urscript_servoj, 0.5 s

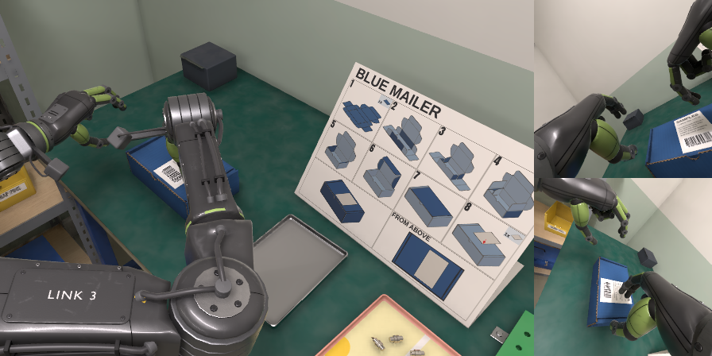R joints 73 43 -76 106 81 -54 -4, 481 -62 946, 5 8 -100, 44 89 9, 52, tips 15 14 124, 24 80 125, 6 80 125, -10 41 66, -21 39 60. L joints 12 11 -50 134 -55 -87 48, 435 99 979, 68 18 -71, -68 -18 -71, 60, tips 15 -10 124, 24 -84 125, 7 -84 125, -10 -40 66, -21 -39 60. Torso joints 412. Base. Camera 153 -623 1506, 51 52 -69, 71 -70 0
servoj([1.2823, 0.7485, -1.3212, 1.8426, 1.4120, -0.9367, -0.0682]) # right
rq_move(118) # right
set_thumb([0.015, 0.014, 0.124]) # right
set_index([0.024, 0.080, 0.125]) # right
set_middle([0.006, 0.080, 0.125]) # right
set_ring([-0.010, 0.041, 0.066]) # right
set_little([-0.021, 0.039, 0.060]) # right
servoj([0.2030, 0.2006, -0.8758, 2.3461, -0.9539, -1.5124, 0.8340]) # left
rq_move(97) # left
set_thumb([0.015, -0.010, 0.124]) # left
set_index([0.024, -0.084, 0.125]) # left
set_middle([0.007, -0.084, 0.125]) # left
set_ring([-0.010, -0.040, 0.066]) # left
set_little([-0.021, -0.039, 0.060]) # left
set_torso([0.412])
set_base([0.000, 0.000, 0.0000])

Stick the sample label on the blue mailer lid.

servoj([1.2105, 1.0674, -1.2470, 2.0533, 1.2728, -0.8546, 0.1987]) # right
rq_move(69) # right
set_thumb([0.015, 0.004, 0.124]) # right
set_index([0.024, 0.089, 0.125]) # right
set_middle([0.006, 0.090, 0.125]) # right
set_little([-0.021, 0.039, 0.059]) # right
servoj([0.2046, 0.2002, -0.8737, 2.3422, -0.9517, -1.5114, 0.8348]) # left
rq_move(96) # left
set_thumb([0.015, -0.009, 0.124]) # left
set_index([0.024, -0.085, 0.125]) # left
set_middle([0.007, -0.085, 0.125]) # left
set_ring([-0.010, -0.040, 0.067]) # left
set_base([0.000, 0.000, 0.0004])
